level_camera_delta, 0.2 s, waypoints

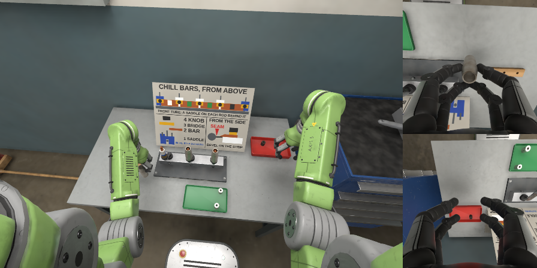R 324 612 342, 0 100 0, -100 0 8, 40, tips 18 -28 147, 18 28 147, -18 28 146, -18 -28 146. L -257 749 350, 0 100 0, -100 0 8, 22, tips 19 18 146, 18 -20 146, -18 -5 146, -18 5 146. Base. Head 5 55. Camera 1636, 0 82 57, 100 0 0

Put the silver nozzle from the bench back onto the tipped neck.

R500500500t500500500i500500500m500500500r500500500 L497475514500500500486t500483493i500525489m500525485r500475485 B500500500 E500500
